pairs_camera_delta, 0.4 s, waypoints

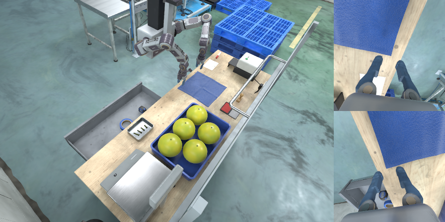R 119 -244 1599, -7 61 79, 77 53 -35, 30. L 299 -414 1748, -8 62 78, -77 -53 35, 30. Base. Camera 2069, 7 -61 -79

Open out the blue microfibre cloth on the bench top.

R: position x=-7 y=+31 z=+43 rotation rx=+0.0 ry=+0.0 rz=+0.0 | L: position x=-8 y=+34 z=+42 rotation rx=+0.2 ry=+0.1 rz=+0.6 | base forward=+0 left=+0 turn_left=+0.0
